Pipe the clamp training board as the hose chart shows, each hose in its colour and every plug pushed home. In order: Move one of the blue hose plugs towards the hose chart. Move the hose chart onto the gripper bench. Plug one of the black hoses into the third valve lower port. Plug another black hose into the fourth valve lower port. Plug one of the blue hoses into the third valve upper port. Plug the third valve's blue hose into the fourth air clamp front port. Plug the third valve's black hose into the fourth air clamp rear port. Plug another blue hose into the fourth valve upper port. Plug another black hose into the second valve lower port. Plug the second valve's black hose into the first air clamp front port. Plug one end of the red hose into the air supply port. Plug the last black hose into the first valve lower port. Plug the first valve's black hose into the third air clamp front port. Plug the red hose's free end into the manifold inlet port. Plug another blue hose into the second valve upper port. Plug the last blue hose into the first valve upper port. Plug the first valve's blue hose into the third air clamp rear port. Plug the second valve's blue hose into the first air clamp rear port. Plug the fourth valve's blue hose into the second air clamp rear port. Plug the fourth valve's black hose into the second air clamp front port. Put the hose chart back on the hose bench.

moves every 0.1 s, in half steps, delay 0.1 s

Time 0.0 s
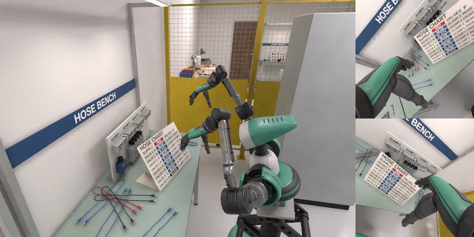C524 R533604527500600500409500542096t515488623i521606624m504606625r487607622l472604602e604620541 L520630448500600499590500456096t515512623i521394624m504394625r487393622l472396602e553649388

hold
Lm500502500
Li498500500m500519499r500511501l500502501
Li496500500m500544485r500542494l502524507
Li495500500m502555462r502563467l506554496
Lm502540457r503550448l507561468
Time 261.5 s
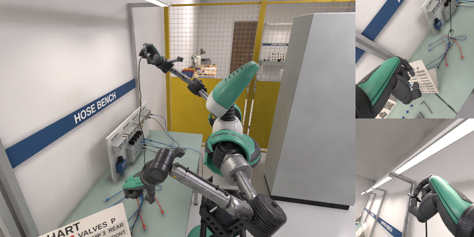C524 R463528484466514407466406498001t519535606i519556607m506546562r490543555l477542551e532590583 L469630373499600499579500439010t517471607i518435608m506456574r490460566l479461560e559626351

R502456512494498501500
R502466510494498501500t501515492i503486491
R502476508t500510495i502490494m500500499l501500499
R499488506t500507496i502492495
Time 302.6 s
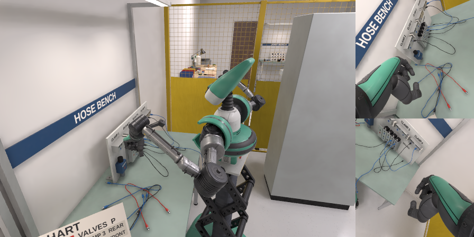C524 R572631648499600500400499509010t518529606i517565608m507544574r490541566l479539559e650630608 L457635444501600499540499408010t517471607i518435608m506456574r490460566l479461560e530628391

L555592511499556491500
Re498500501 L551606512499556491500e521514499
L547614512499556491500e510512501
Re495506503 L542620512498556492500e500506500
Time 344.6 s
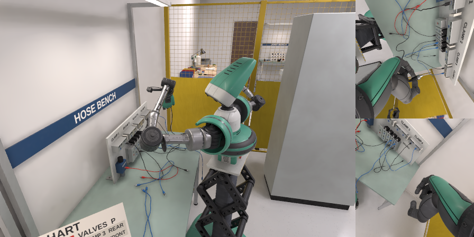C524 R572631648500600500400500509010t518529606i517565608m507544574r490541566l479539559e650631608 L476611549480529594489404527000t517463606i519443608m507455563r490458556l478458551e469616445

L484584514478496498500
L484584513479496501500
L486584513482496499500t504482489r500499500
L486584513482498499500
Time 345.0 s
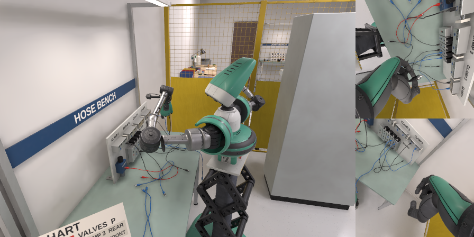C524 R572631648500600500400500509010t518529606i517565608m507544574r490541566l479539559e650631608 L473628551478542588488409541000t517464606i519443608m507455563r490458556l478458551e467620449

L489584512484498500500
L489586510484496500500
L488586507486496498500
L486586505488496499500
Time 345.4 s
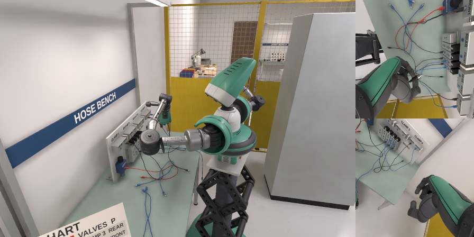C524 R572631648500600500400500509010t518529606i517565608m507544574r490541566l479539559e650631608 L470646554477553582487415551000t519464606i519443607m507455563r490457556l478458551e467625453

L485586502490496499500e501522504
L485586502490496499500
L482584506492496500500
L480586507492496500500
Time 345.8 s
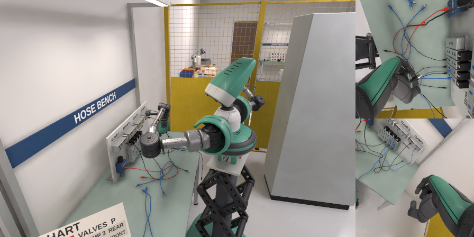C524 R572631648499600500400499509010t518529606i517565608m507544574r490541566l479539559e650630608 L467664554475559577485419557000t519464606i519443607m507455563r490457556l478458551e467631454

L480586507494496500500
L478586507495494503500
L476586506497494503500
L474588506497496503500
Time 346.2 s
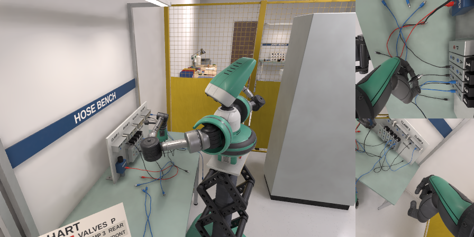C524 R572631649500600500400500509010t518529606i517565608m507544574r490541566l479539559e650630608 L462682556472562573484421560000t519464606i519443607m507455563r490457556l478458551e468637456

L468586502499496506500
L465584501502496509500
L460578504503498511500
L455574507503500513500
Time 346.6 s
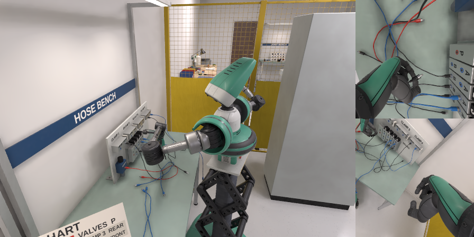C524 R572631649500600500400500509010t518529606i517565608m507544574r490541566l479539559e650630608 L455700557467560573485421559000t519464606i519443607m507455563r490457556l478458551e469644457

L442562510506500516500
L433552512509500521500
L433536514509502521500
L441524514508502518500
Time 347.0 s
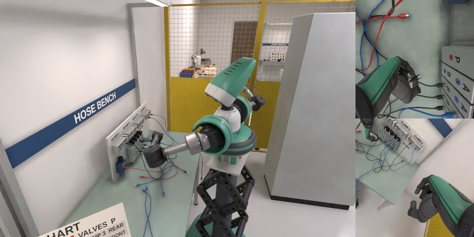C524 R572631649500600500400500509010t518529606i517565608m507544574r490541566l479539559e650630608 L443712559460553575496417556000t519464606i519443607m507455563r490457556l478458551e470648460

L452512510506502516500
L465504508505502512500
L481498503504502507500
hold
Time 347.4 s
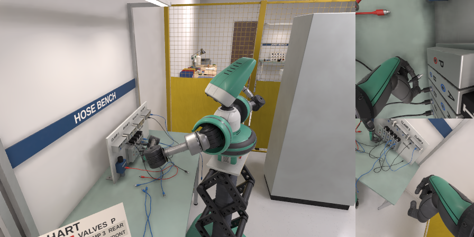C524 R572631649500600500400500509010t518529606i517565608m507544574r490541566l479539559e650630608 L434715561457546578505415553000t519464606i519443607m507455563r490457556l478458551e471650461

hold
Lt501482488
hold
hold
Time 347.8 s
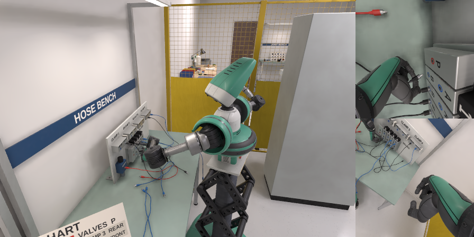C524 R572631648500600500400500509010t518529606i517565608m507544574r490541566l479539559e650630608 L434715561457545578505415552000t519464606i519443607m507455563r490457556l478458551e471650461

hold
hold
hold
hold
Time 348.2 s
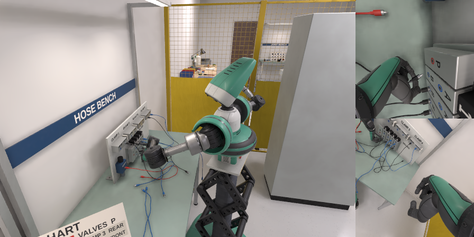C524 R572631648500600500400500509010t518529606i517565608m507544574r490541566l479539559e650630608 L434715561457545578505415552000t519463606i519443607m507455563r490457556l478458551e471650461

hold
hold
hold
hold
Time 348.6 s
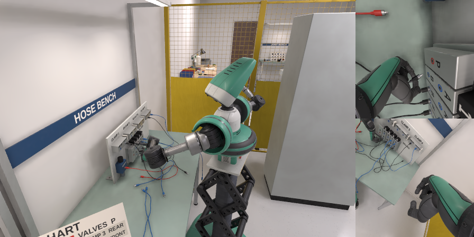C524 R572631648500600500400500509010t518529606i517565608m507544574r490541566l479539559e650630608 L434715561457545578505415552000t519463606i519443607m507455563r490457556l478458551e471650461

L497498503
L493496504
L493494504
L493494504
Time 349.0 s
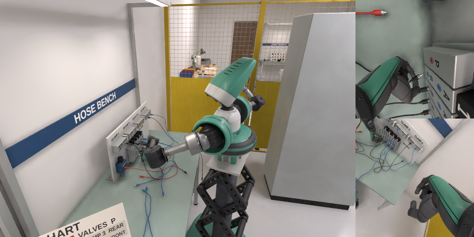C524 R572631648500600500400500509010t518529606i517565608m507544574r490541566l479539559e650630608 L433714562457545578505415552000t519463606i519443607m507455563r490457556l478458551e471649461

L493494504
L491494504
L491496502
L492498500
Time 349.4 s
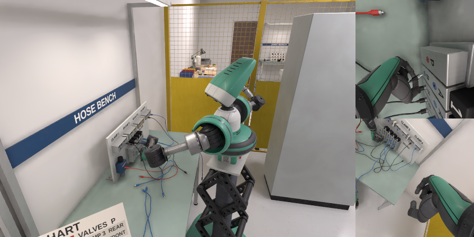C524 R572631648500600500400500509010t518529606i517565608m507544574r490541566l479539559e650630608 L431713563457545578505415552000t519463606i519443607m507455563r490457556l478458551e470649462

L492498500
L492498500
L495498497t500483489i504518487
L496496493e497490497
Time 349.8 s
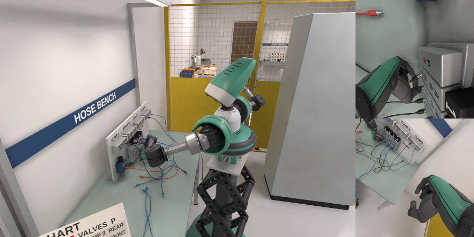C524 R572631648500600500400500509010t518529606i517565608m507544574r490541566l479539559e650630608 L430713563457545578505415552000t519463605i519443607m507455563r490457556l478458551e470649462

L494496490
L494496490
L492496490
L492494490
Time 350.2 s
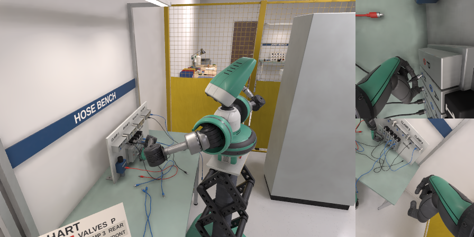C524 R572631649499600500400500509010t518529606i517565608m507544574r490541566l479539559e650630608 L430713562457545578505415552000t517463606i519443608m507455563r490457556l478458551e470648461

L492494490
L490494489
L490494489
hold
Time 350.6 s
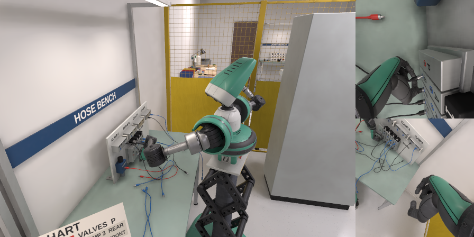C524 R572631649499600500400500509010t518529606i517565608m507544574r490541566l479539559e650630608 L430713561458545578505415552000t516463606i518443608m507455563r490457556l478458551e470647460

hold
hold
hold
hold
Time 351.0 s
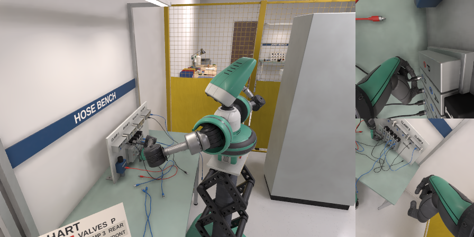C524 R572631649499600500400499509010t518529606i517565608m507544574r490541566l479539559e650630608 L430713560457545578505415552000t515463606i518443608m507455563r490457556l478458551e470647460

hold
hold
L488496497
L486496498
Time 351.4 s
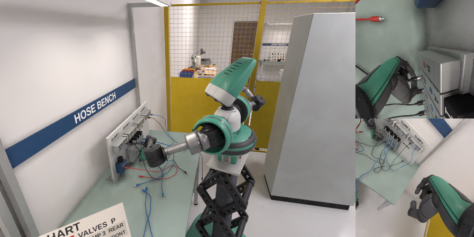C524 R572631649499600500400499509010t518529606i517565608m507544574r490541566l479539559e650630608 L430713560457545578505415552000t515463605i518443608m507455563r490457556l478458551e470647460

hold
L486494497500498502500
hold
Lt506483490i505519486
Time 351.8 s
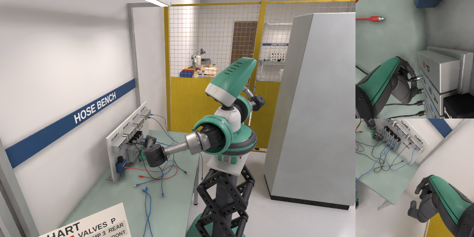C524 R572631649499600500400499509010t518529606i517565608m507544574r490541566l479539559e650630608 L429713560457545578505415552000t514463605i518443608m507455563r490457556l478458551e470647460

hold
hold
hold
L495496497
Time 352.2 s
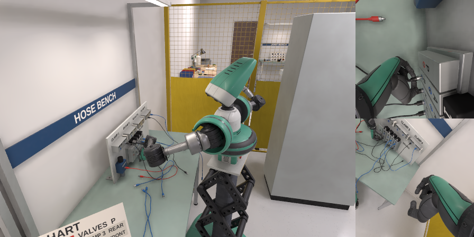C524 R572631649499600500400499509010t518529606i517565608m507544574r490541566l479539559e650630608 L429713560457545578505415552000t515463605i518443608m507455563r490457556l478458551e470647460

L501496494
L510498494
L514498493
hold
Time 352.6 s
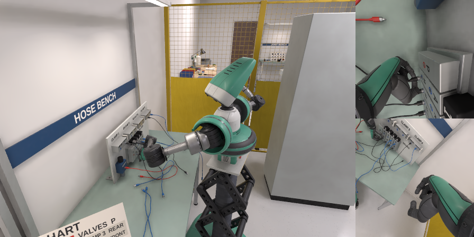C524 R571631649500600500400500509010t518529606i517565608m507544574r490541566l479539559e650630608 L430713560457545578505415552000t516464606i518443608m507455563r490457556l478458551e470647459

hold
L502500500
hold
hold
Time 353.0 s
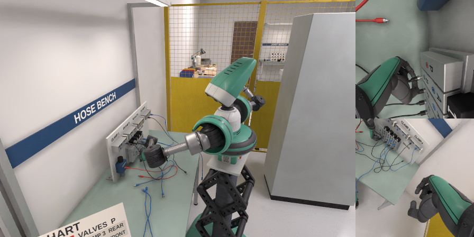C524 R572631648500600500400500509010t518529606i517565608m507544574r490541566l479539559e650630608 L431712559456545578505415552000t516464606i518443608m507455563r490457556l478458551e470647459

hold
hold
hold
hold
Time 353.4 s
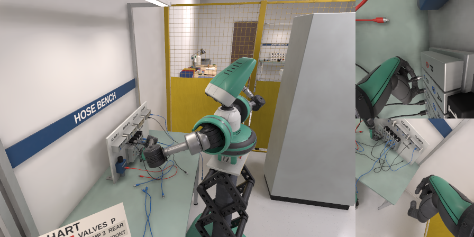C524 R572631648500600500400500509010t518529606i517565608m507544574r490541566l479539559e650630608 L431712559456545578505415552000t516464606i518443608m507455563r490457556l478458551e470647459

hold
hold
hold
hold
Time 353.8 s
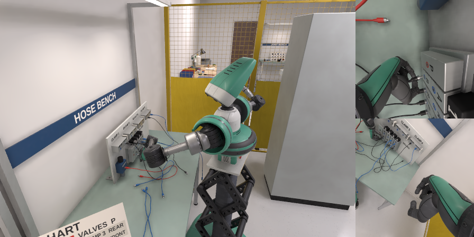C524 R572631649500600500400500509010t518529606i517565608m507544574r490541566l479539559e650630608 L431712559456545578505415552000t517464606i518443608m507455563r490457556l478458551e470647459

hold
L499502504
L496504509
L496502509
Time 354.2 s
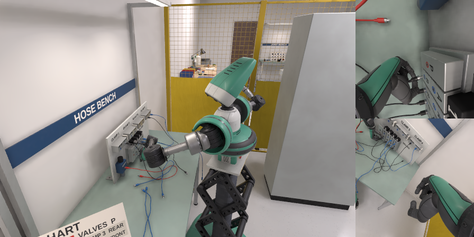C524 R572631648500600500400500509010t518529606i517565608m507544574r490541566l479539559e650630608 L431713560456545578505415552000t517464606i518443608m507455563r490457556l478458551e470647460

L495500505
L494498500
L492500498
L493498496
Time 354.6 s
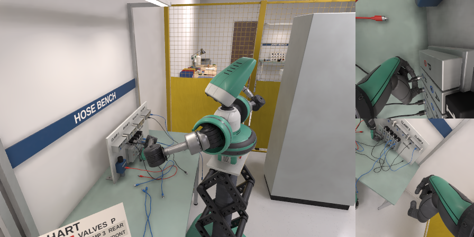C524 R572631649500600500400500509010t518529606i517565608m507544574r490541566l479539559e650630608 L430713561457545578505415552000t517464606i518443608m507455563r490457556l478458551e470648461

L491498494
L491498494500500500500
L490498491
hold
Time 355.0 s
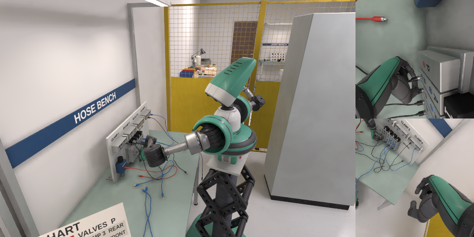C524 R572631649499600500400499509010t518529606i517565608m507544574r490541566l479539559e650630608 L429713561457545578505415552000t516464606i518443608m507455563r490457556l478458551e470647460

L491498494
Lt505482489
hold
hold
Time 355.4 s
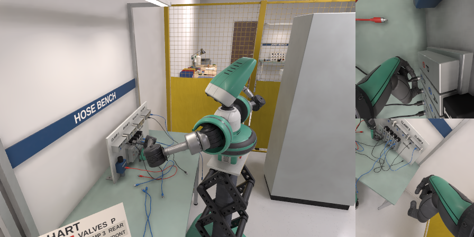C524 R572631649499600500400499509010t518529606i517565608m507544574r490541566l479539559e650630608 L429713560457545578505415552000t516464606i518443608m507455563r490457556l478458551e470647460

hold
hold
hold
L489500495
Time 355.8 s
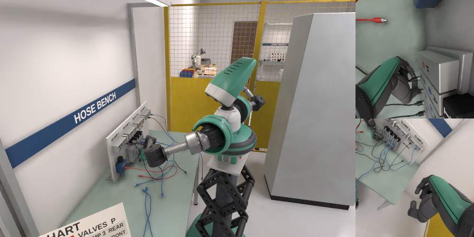C524 R572631649499600500400499509010t518529606i517565608m507544574r490541566l479539559e650630608 L429713560457545578505415552000t516464606i518443608m507455563r490457556l478458551e470647460

L484500496
L484500496
hold
hold
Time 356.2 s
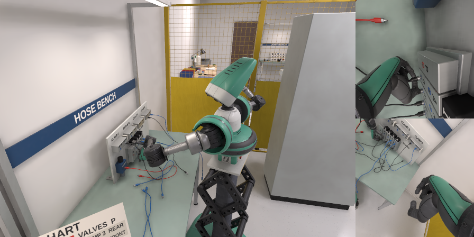C524 R572631649499600500400499509010t518529606i517565608m507544574r490541566l479539559e650630608 L429713560457545578505415552000t516464606i518443608m507455563r490457556l478458551e470647460

hold
hold
L485500494
L483502496
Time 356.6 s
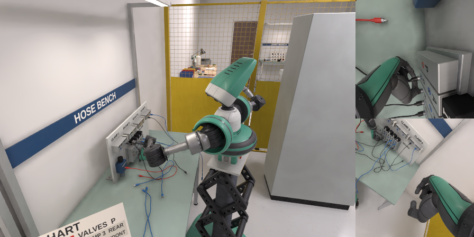C524 R572631649499600500400499509010t518529606i517565608m507544574r490541566l479539559e650630608 L429713560457545578505415552000t516464606i518443608m507455563r490457556l478458551e470647460

L481502495
L481502495
L478502497
L476502498
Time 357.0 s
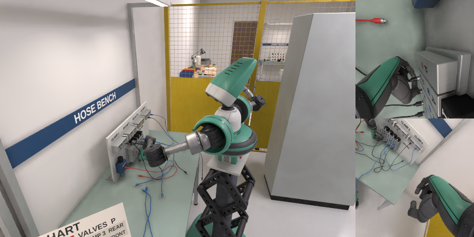C524 R572631649499600500400499509010t518529606i517565608m507544574r490541566l479539559e650630608 L428713560457545578506415552000t516464606i518443608m507455563r490457556l478458551e470647461

L476502498
L474500497
Lt507481490
Lt505481489i504518487
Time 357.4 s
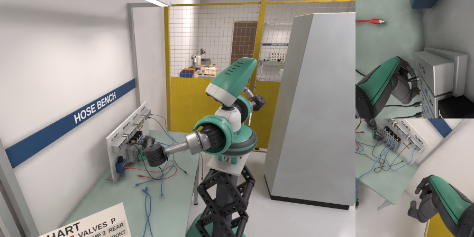C524 R573631648499600500400499509010t518529606i517565608m507544574r490541566l479539559e650630608 L427713560457545578505415552000t515464605i518443608m507455563r490457556l478458551e470647461

L482500497
L489500495
L495500495
L500502494
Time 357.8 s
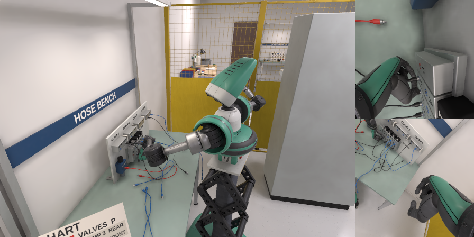C524 R572631649499600500400499509010t518529606i517565608m507544574r490541566l479539559e650630608 L427713560457545578505415552000t515464606i519443608m507455563r490457556l478458551e470647461

hold
L499502496
hold
hold
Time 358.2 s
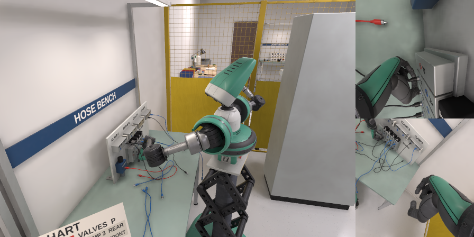C524 R572631649499600500400499509010t518529606i517565608m507544574r490541566l479539559e650630608 L427713560457545578506415552000t516464606i519443608m507455563r490457556l478458551e470647461

hold
hold
hold
hold
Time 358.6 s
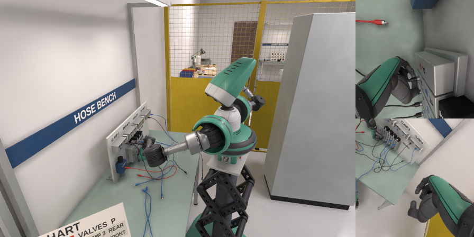C524 R572631649499600500400500509010t518529606i517565608m507544574r490541566l479539559e650630608 L427713560457545578506415552000t516464606i519443608m507455563r490457556l478458551e470647461

Li504517488
Lt502491495i502509495
Lt500501500i501500500
Li500499500
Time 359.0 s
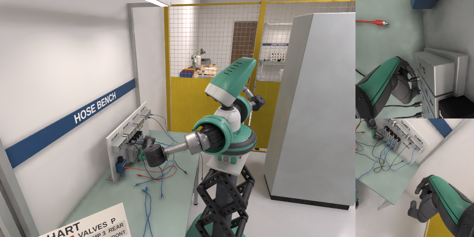C524 R572631649499600500400499509010t518529606i517565608m507544574r490541566l479539559e650630608 L427713560457545578506415552001t516465606i519443608m507455563r490457556l478458551e470647461

Lt500502500i499498500
L499500498t500502501i499498500
Lt500504500i499497500
L500500500t501507500i499493499m500501504r500501504l500501503
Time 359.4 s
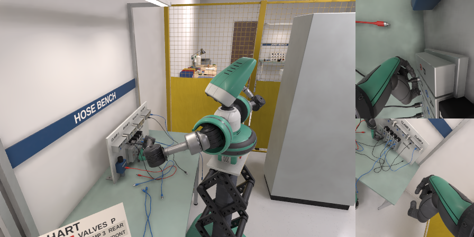C524 R572631648500600500400500509010t518529606i517565608m507544574r490541566l479539559e650630608 L427713560457545578505415552004t516467606i518441608m507455563r490457556l478458551e470647460

Lm500502507
Lt502502500m500502508r500503504l501503504
Lt501498500i500499500m500500506r500501505l501502503
L510494494m500500504r500501505l501501503
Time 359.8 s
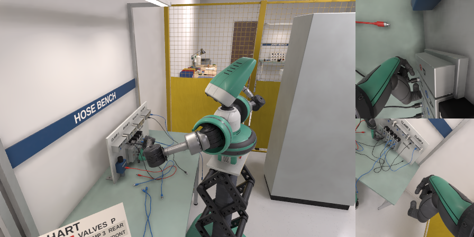C524 R572631648500600500400500509010t518529606i517565608m507544574r490541566l479539559e650630608 L427713560457545578505415552012t517473606i518435607m507457571r490460561l479461555e470647460

L522486485r500499503
L535476476503494495500r500500502l500500502
L542470472509484488500l500500502
L545462470515472481500
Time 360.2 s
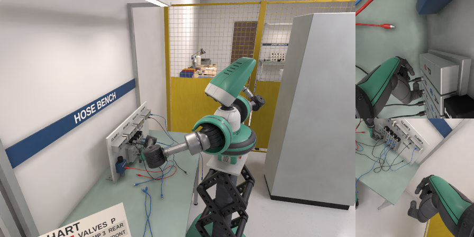C524 R572631649500600500400500509010t518529606i517565608m507544574r490541566l479539559e650630608 L432710556456545577502414551010t517471606i518435607m507457574r490460565l479461558e470646454

L545456468519462474500r500500501
R494496490 L543448468522454469500m499499501
R486492474 L541442467522452469500
R475484450503498495500 L536434466522452469500
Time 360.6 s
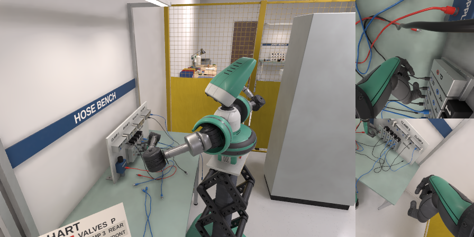C524 R571631648499600500400500509010t518529606i517565608m507544574r490541566l479539559e650630608 L440702550445544571477410538010t517471606i518435607m506457574r490460566l479461559e471645448

R466476431505496487500 L530428464521452466500
R453466410507490479500 L528420462521452466500
R443456393511484472500 L527416459521450468500
R437452383512480470500 L525412459519450468500
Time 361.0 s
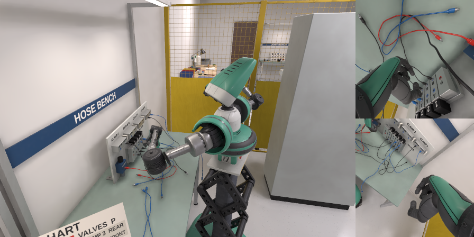C524 R564625632510599505401510504010t518529606i517565608m507544574r490541566l479539559e643625615 L448685542433549555446416508010t517471606i518435608m506456574r490460566l479461559e473640437

R436454380511478472500 L523412458519450468500
R434462380509476473500 L522410456519450468500
R432472377506474477500e365438550 L522410454519450468500e512462462
R433488376503474482500e374442532 L518408453517450467500
